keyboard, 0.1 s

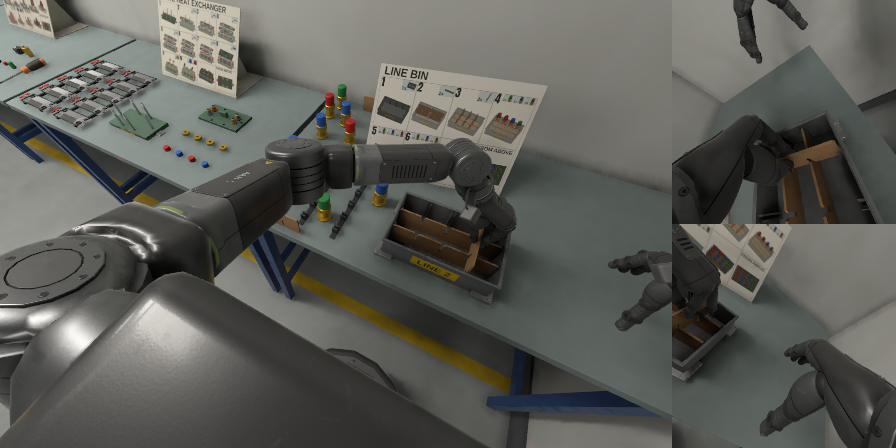R 492 449 160, 0 100 0, 46 0 89, 96, tips 15 -12 123, 21 106 124, 4 106 125, -13 107 122, -28 104 102. L 331 532 313, 1 100 -5, -96 2 27, 0, tips 14 -37 124, 24 -50 126, 7 -54 125, -10 -42 59, -21 -40 54. Base. Head 28 56. Camera 1475, 0 83 56, 100 0 0

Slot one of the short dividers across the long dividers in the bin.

L> a1 f10 x1
